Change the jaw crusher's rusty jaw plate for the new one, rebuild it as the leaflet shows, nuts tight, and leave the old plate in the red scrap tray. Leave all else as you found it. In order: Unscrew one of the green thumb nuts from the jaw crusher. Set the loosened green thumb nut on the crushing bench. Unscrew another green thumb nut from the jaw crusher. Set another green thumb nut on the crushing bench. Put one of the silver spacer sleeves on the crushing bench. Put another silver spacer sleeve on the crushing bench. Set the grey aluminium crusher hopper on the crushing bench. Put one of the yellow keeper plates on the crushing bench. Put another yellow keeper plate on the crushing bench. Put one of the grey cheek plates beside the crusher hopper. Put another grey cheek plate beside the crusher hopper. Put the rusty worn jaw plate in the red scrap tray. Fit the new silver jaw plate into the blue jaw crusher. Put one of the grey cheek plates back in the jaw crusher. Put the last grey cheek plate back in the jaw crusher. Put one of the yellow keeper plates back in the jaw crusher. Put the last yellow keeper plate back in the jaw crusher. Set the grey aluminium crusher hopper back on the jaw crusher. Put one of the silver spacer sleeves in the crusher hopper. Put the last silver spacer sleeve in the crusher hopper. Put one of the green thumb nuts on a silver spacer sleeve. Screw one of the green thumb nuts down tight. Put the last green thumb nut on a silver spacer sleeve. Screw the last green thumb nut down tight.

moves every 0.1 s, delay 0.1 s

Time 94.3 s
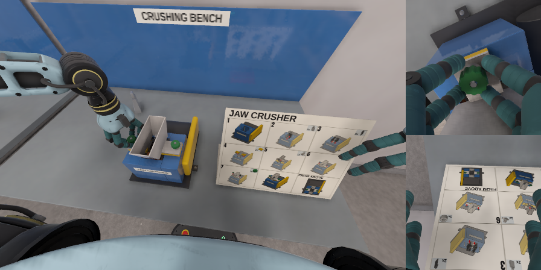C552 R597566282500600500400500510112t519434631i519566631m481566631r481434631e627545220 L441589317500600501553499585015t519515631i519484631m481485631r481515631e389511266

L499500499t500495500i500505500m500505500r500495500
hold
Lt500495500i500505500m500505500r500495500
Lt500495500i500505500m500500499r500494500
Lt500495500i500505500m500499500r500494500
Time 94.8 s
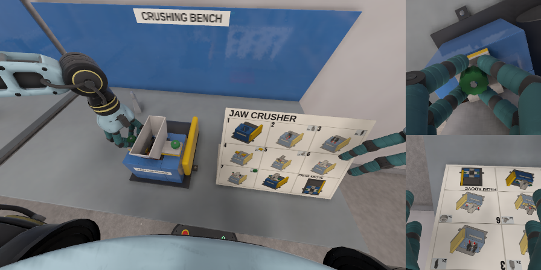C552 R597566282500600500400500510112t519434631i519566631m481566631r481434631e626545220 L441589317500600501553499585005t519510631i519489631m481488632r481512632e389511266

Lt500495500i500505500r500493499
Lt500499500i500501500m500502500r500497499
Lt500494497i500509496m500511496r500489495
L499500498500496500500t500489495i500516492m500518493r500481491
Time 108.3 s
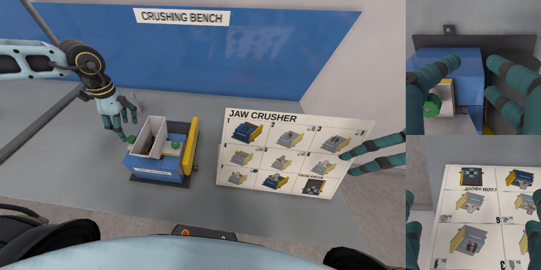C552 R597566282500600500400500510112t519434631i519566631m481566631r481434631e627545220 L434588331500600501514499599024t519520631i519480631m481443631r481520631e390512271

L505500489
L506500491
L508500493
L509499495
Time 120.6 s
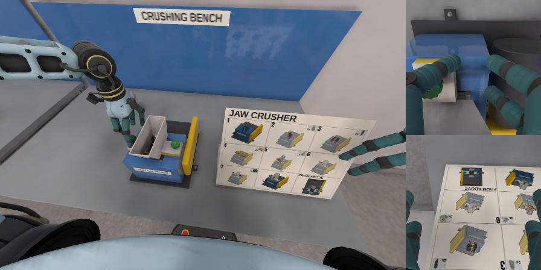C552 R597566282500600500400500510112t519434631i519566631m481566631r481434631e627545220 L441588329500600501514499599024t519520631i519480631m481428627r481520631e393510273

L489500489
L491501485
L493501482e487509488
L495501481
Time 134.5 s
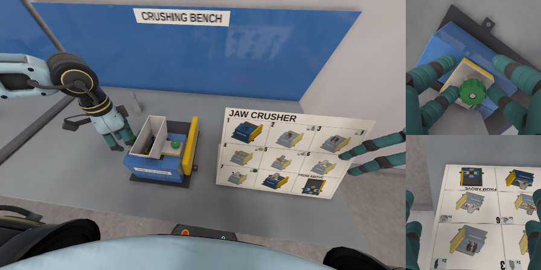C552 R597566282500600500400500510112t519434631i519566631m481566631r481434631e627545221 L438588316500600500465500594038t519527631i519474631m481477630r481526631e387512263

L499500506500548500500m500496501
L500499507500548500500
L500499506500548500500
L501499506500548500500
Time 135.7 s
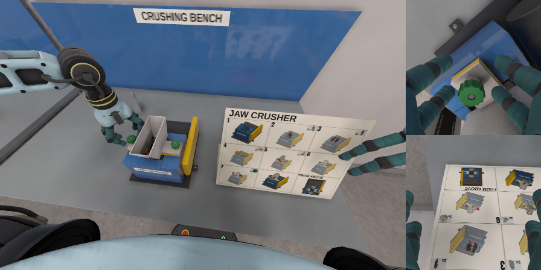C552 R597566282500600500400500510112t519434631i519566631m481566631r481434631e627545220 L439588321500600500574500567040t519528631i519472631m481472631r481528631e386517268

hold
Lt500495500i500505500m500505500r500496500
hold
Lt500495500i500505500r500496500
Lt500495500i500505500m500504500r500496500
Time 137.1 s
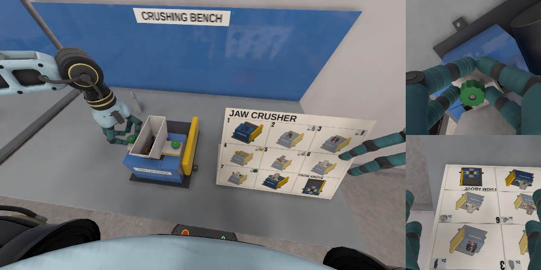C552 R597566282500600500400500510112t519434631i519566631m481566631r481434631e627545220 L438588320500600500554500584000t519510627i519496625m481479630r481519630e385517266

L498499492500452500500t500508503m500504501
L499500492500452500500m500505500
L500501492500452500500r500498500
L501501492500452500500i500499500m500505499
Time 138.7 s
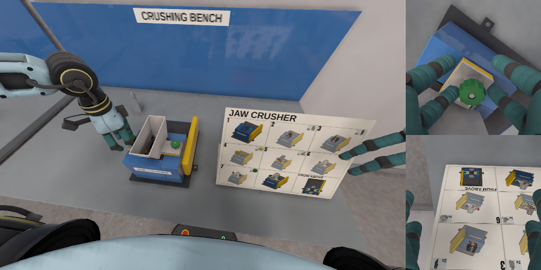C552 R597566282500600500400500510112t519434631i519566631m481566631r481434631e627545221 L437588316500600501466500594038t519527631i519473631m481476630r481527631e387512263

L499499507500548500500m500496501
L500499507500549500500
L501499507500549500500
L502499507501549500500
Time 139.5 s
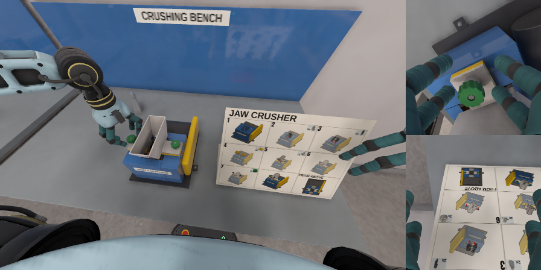C552 R597566282500600500400500510112t519434631i519566631m481566631r481434631e627545221 L438588321500600500569500573040t519528631i519472631m481472631r481528631e386516268

hold
hold
hold
hold
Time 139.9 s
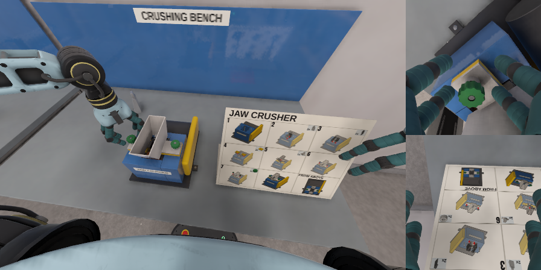C552 R597566282500600500400500510112t519434631i519566631m481566631r481434631e627545221 L439588321500600500576500565040t519528631i519472631m481472631r481528631e386517268

Lt500488500i500512500m500512500r500488500
hold
Lt500489500i500511500m500511500r500489500
Lt500499499i500503499m500504499r500497499
Lt500498498i500507497m500511496r500491496
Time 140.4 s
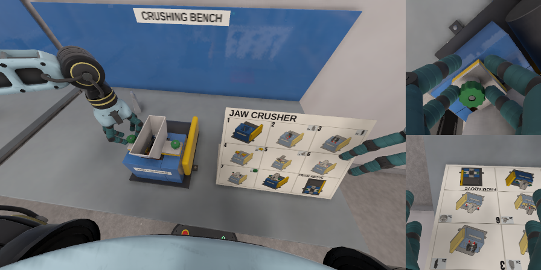C552 R597566282500600500400500510112t519434631i519566631m481566631r481434631e627545221 L439588321500600500576500566017t519516631i519483631m481478632r481520632e386517268

Lt500494496i500513494m500518493r500483493
Lt500492496i500513493m500519492r500483492
Li500509496r500483493
Lt500498499i500503498r500484493
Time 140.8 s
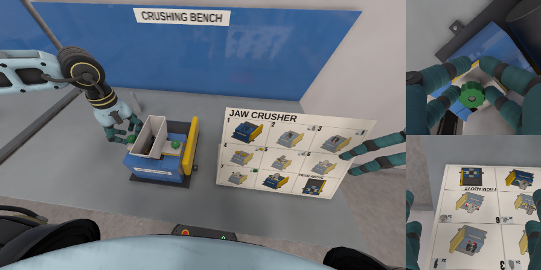C552 R597566282500600500400500510112t519434631i519566631m481566631r481434631e627545220 L439588321500600500576500566000t519510627i519494625m481480631r481519630e386517268

hold
hold
Lm500517493
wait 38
L499499498500492500500e497503499
L497499496500476500500
L496499494500462500500
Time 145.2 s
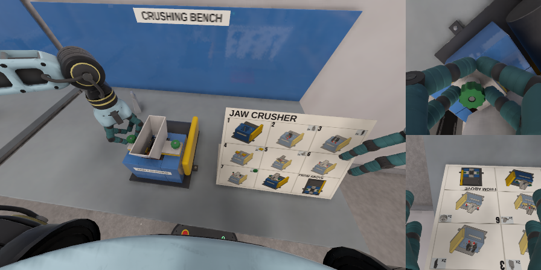C552 R597566282500600500400500510112t519434631i519566631m481566631r481434631e627545220 L438588321500600500572500569000t519510627i519495625m481479631r481519630e386517268

L496499492500454500500r500484494
L497498491500451500500
L499498491500451500500
L500498491500451500500
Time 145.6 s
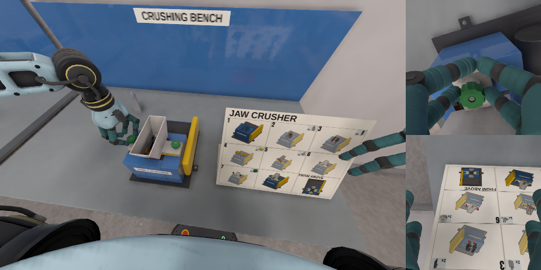C552 R597566282500600500400500510112t519434631i519566631m481566631r481434631e627545220 L437588319500600500529500596000t519510627i519495625m481479631r481519630e386516265

L502498491500450500500
L503499491500450500500
L505499491500450500500e505489495
L505499493500459500500
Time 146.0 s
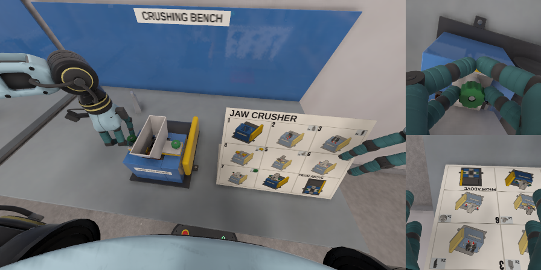C552 R597566282500600500400500510112t519434631i519566631m481566631r481434631e627545221 L437588316500600500473499596000t519510627i519495625m481479631r481519630e387512263

L504499496500474499500
hold
hold
hold
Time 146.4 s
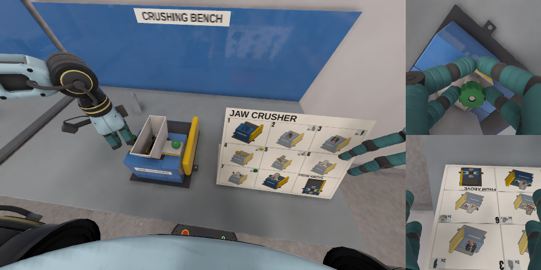C552 R597566282500600500400500510112t519434631i519566631m481566631r481434631e627545221 L438588315500600500446500584000t519510627i519495625m481479630r481519630e387511262

hold
hold
L501499503500516500500t500501501i500499501m500516494r500485494
L500499505500532500500t500507502i500492503m500509497r500493497
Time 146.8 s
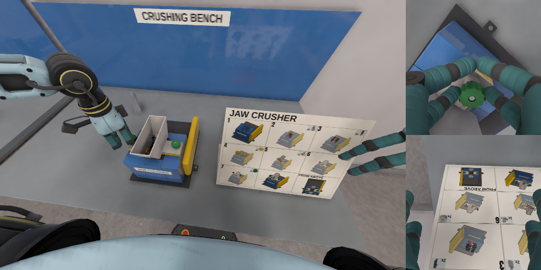C552 R597566282500600500400500510112t519434631i519566631m481566631r481434631e627545221 L438588315500600500449500586000t519510627i519495625m481479630r481519630e387512262

L500499507500544500500t500514504i500482506m500498500r500503500
L500499507501548500500t500516504i500478506m500493501r500509501
L501499507501549500500t500512502i500483503m500492500r500510501
L500499506501549500500r500507501
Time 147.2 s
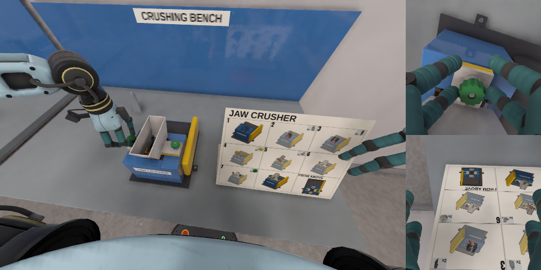C552 R597566282500600500400500510112t519434631i519566631m481566631r481434631e626545220 L437588318500600500499500600034t519526631i519476631m481474631r481525631e385515264

L501500506500549500500i500496500m500497500
L502501507500549500500
L503501507500549500500
L504500506500547500500m500501500
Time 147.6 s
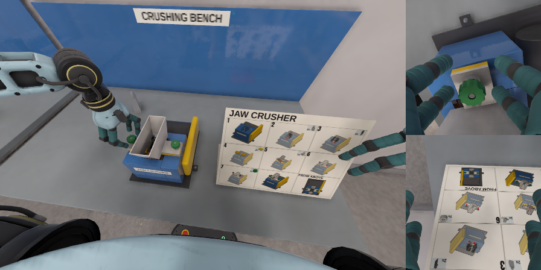C552 R597566282500600500400500510112t519434631i519566631m481566631r481434631e627545220 L438588320500600500553500585040t519528631i519472631m481471631r481528631e386516267

L503500504500533499500
L501500502501518499500
L500500500
hold
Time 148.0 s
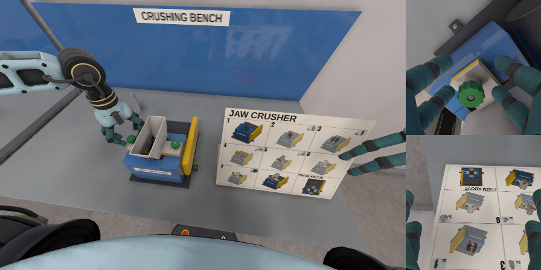C552 R597566282500600500400500510112t519434631i519566631m481566631r481434631e627545220 L439588321501600500575499566040t519528631i519472631m481472631r481528631e386517268

hold
hold
Lt500488500i500512500m500511500r500488500
Lm500512500
Lt500489500i500511500m500511500r500488500
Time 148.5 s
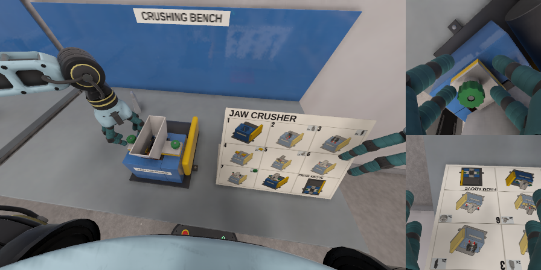C552 R597566282500600500400500510112t519434631i519566631m481566631r481434631e627545220 L439588321501600500575499566025t519520631i519479631m481477631r481521631e386517268

Lt500500499i500502499m500504499r500497499
Lt500499498i500506497m500510496r500492496
Lt500494496i500512494m500517493r500485493
Li500513494m500518493r500484493
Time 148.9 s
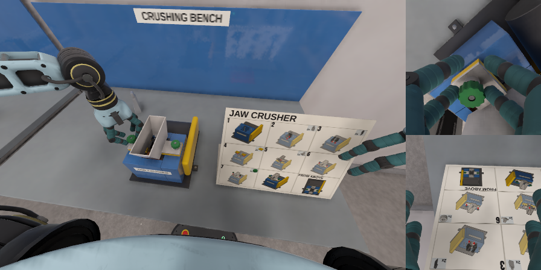C552 R597566282500600500400500510112t519434631i519566631m481566631r481434631e627545220 L439588321501600500575499566013t519516629i519487629m481478631r481518631e386517268

Li500509496m500518493
Li500503498
hold
Li500499500
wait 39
L499499498500492500500
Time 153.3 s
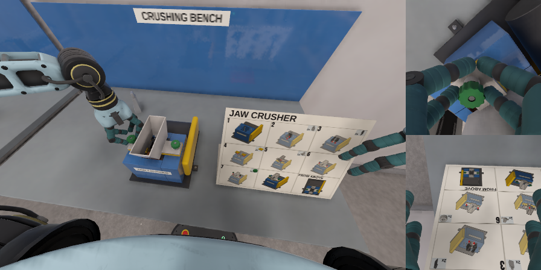C552 R597566282500600500400500510112t519434631i519566631m481566631r481434631e627545220 L439588321501600500575499566000t519511627i519494625m481479631r481518630e386517268

L497498496500476500500
L496498494500462500500
L496498493500454500500e499497494
L497498492500452500500
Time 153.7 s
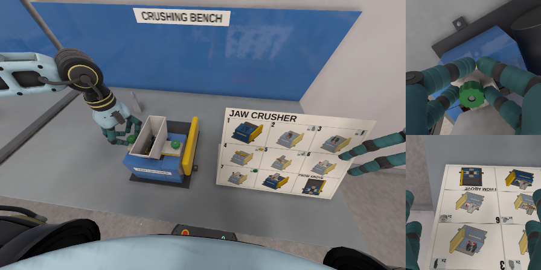C552 R597566282500600500400500510112t519434631i519566631m481566631r481434631e627545220 L438588320500600501549499587000t519511627i519494625m481479631r481518630e385517266

L498498491500451500500
L500498491500450500500
L501498491499450500500
L502499491499450500500
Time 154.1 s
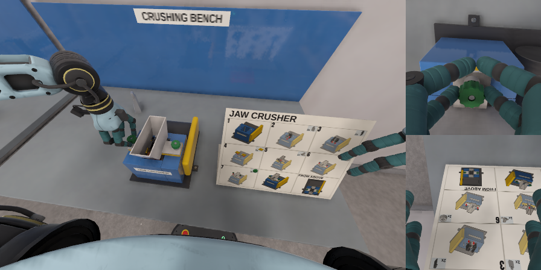C552 R597566282500600500400500510112t519434631i519566631m481566631r481434631e627545220 L437588317500600501494499600000t519511627i519494625m481479631r481518630e386515264

L503499491500450500500
L504499493500459500500
L503499495500474500500
hold
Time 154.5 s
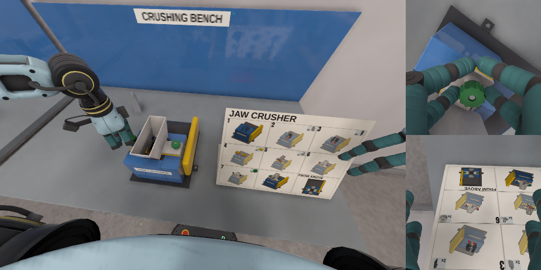C552 R597566282500600500400500510112t519434631i519566631m481566631r481434631e627545220 L438589315499600500449499586000t519511627i519494625m481479630r481518630e388511262

hold
hold
hold
hold
L500499502500516499500t500501500i500500501m500516494r500486494
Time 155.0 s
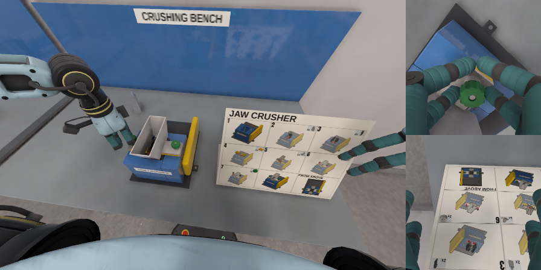C552 R597566282500600500400500510112t519434631i519566631m481566631r481434631e627545220 L438589315499600500446500584000t519511627i519494625m481479630r481518630e388511262

L499499504500532499500t500506502i500493503m500509497r500493497
L499499506500544500500t500513504i500483506m500499500r500503500
L499499507501548500500t500516504i500479505m500493501r500509501
L500499507501549500500m500492501r500509501
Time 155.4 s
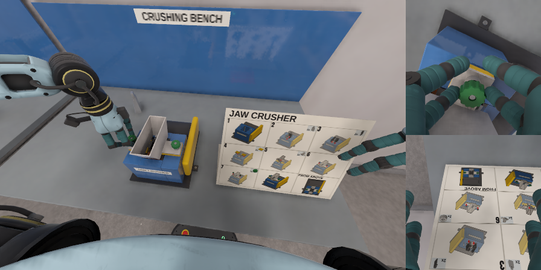C552 R597566282500600500400500510112t519434631i519566631m481566631r481434631e627545220 L438588317500600500484500599024t519522631i519482630m481477631r481522631e386514264

L500499507500550500500m500493500r500508500
L500499507500550500500t500502500m500497500r500503500e497511508
L502499507500549500500
L503499507500549499500
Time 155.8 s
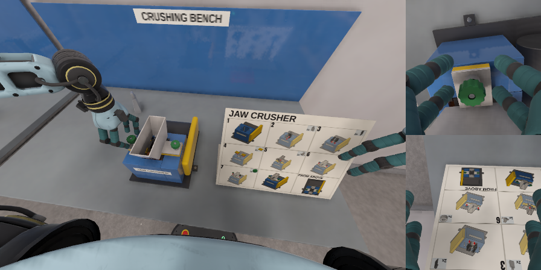C552 R597566282500600500400500510112t519434631i519566631m481566631r481434631e627545220 L438588320500600500541500591039t519528631i519473631m481471631r481528631e385517266

L503499506500546500500
L502499504501533500500
L501500502501518500500
hold
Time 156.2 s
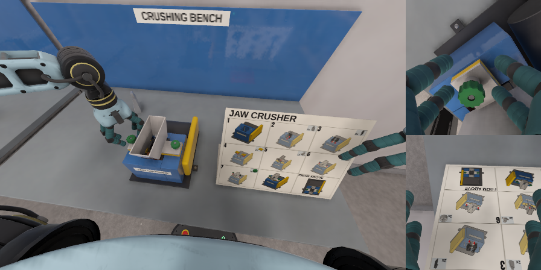C552 R597566282500600500400500510112t519434631i519566631m481566631r481434631e627545220 L438588321500600500574500567040t519528631i519473631m481471631r481528631e386517268

L500500499
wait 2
Lt500488500i500511500m500512500r500488500
hold
Lt500489500i500511500m500512500r500489500
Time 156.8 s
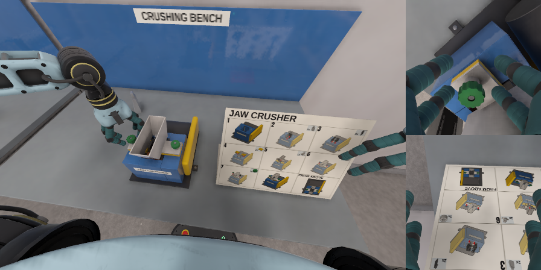C552 R597566282500600500400500510112t519434631i519566631m481566631r481434631e627545220 L439588321500600500575500566030t519522631i519477631m481476631r481524631e386518268

Lt500498499i500504499m500505499r500497499
Lt500497497i500507496m500511495r500491496
Lt500493496i500513494m500518492r500483493
Lt500492496i500513494m500519492r500483493
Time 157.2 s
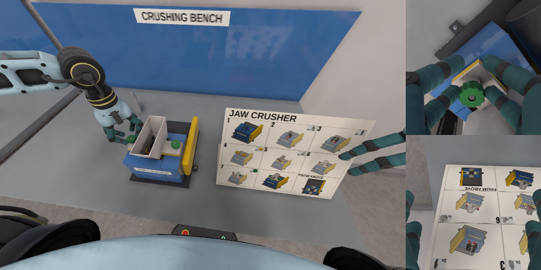C552 R597566282500600500400500510112t519434631i519566631m481566631r481434631e627545220 L439588321500600500575500566013t519515629i519486629m481479631r481519631e386518268

Lt500495498i500509496
Li500503499
hold
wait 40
L499499498500491500500
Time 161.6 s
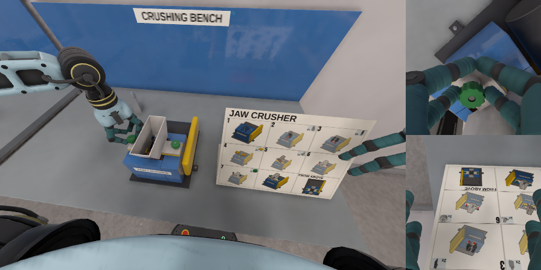C552 R597566282500600500400500510112t519434631i519566631m481566631r481434631e627545220 L439588321500600500576500566000t519509627i519495625m481479631r481519630e386518268

L498499496500476500500
L497499494500463500500
L496499493500455500500
L497499492500451500500
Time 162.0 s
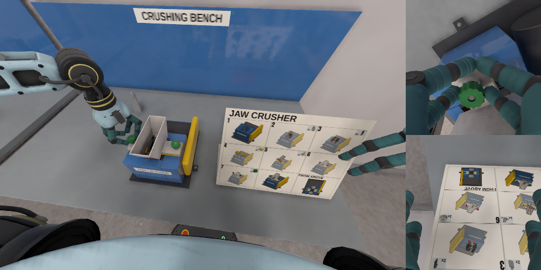C552 R597566282500600500400500510112t519434631i519566631m481566631r481434631e627545220 L438588320500600500549500587000t519509627i519495625m481479631r481519630e386517267

L498499492500450500500e499497492
L499500491500450500500
L501500491500450500500
L503500491500450500500
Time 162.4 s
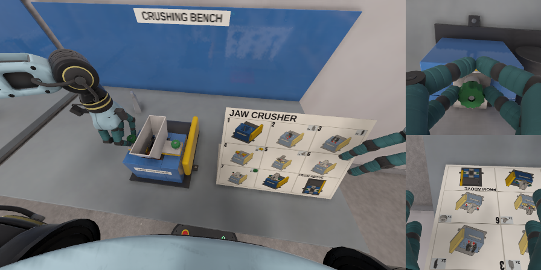C552 R597565282500600500400500510112t519434631i519566631m481566631r481434631e627545221 L437588318500600501494499600000t519509627i519495625m481479631r481518630e386515264

L505499492500450500500
L505498494500459500500
L504498497500474500500
L503499499
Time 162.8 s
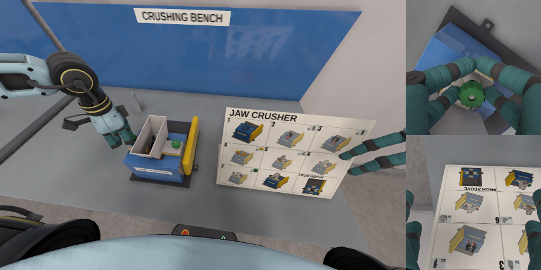C552 R597565282500600500400500510112t519434631i519566631m481566631r481434631e627545221 L438588315500600500449499586000t519509627i519495625m481479631r481519630e388511262

hold
hold
hold
hold
L501499503500516500500t500501500m500517494r500485494
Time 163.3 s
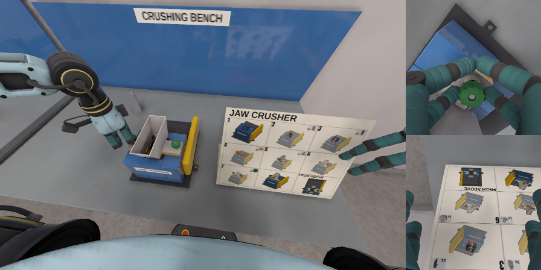C552 R597565282500600500400500510112t519434631i519566631m481566631r481434631e627545221 L438588315500600500446500584000t519509627i519495625m481479631r481519630e388511262

L499499506500532500500t500506502i500494503m500510497r500492497
L499499508500544500500t500514504i500483505m500499500r500503500
L498499508500548500500t500517504i500478505m500493500r500509501
L499499507501549499500t500513502i500482503m500493500r500511501
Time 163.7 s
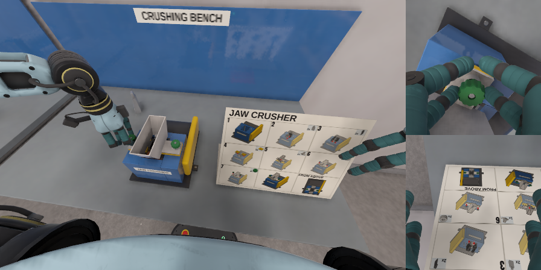C552 R597566282500600500400500510112t519434631i519566631m481566631r481434631e627545221 L438588317500600500478500597016t519518630i519486629m481478631r481519630e386514264

L499500506500549499500m500494500r500508501
L501500506501549500500m500497500
L502500505500549500500m500499500r500501500
L504500505500549500500
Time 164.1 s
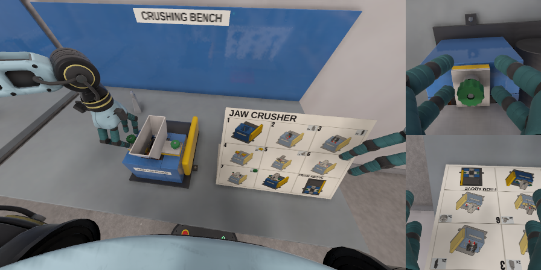C552 R597565282500600500400500510112t519434631i519566631m481566631r481434631e627545221 L438588319500600500534500594040t519528631i519473631m481471631r481528631e386516266

L504499504500547500500
L502499503501533500500
L501500501501518500500
L500500500
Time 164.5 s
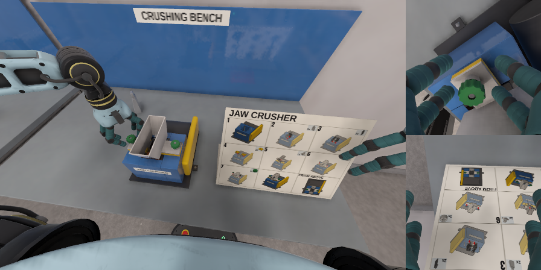C552 R597566282500600500400500510112t519434631i519566631m481566631r481434631e627545220 L439588321500600500573500568040t519528631i519472631m481471631r481528631e386517268

hold
hold
hold
Lt500488500i500511500m500512500r500488500
hold
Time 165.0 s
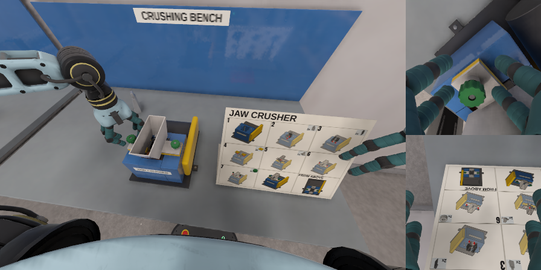C552 R597566282500600500400500510112t519434631i519566631m481566631r481434631e627545221 L439588321500600500576500566036t519526631i519474631m481473631r481526631e386517268

Lt500489500i500511500m500512500r500489500
Lt500500499i500502499m500503499r500497499
Lt500498498i500506497m500510496r500491496
Lt500494496i500512494m500517492r500484492
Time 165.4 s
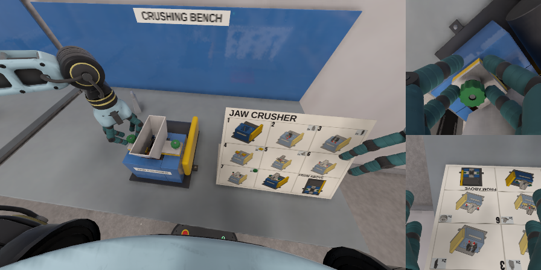C552 R597566282500600500400500510112t519434631i519566631m481566631r481434631e627545221 L439588321500600500575500566019t519518630i519483630m481478632r481520631e386517268

Lt500492496i500513494m500519492r500482492
Lt500495498i500509496m500518493r500483493
Li500504499
Li500501500
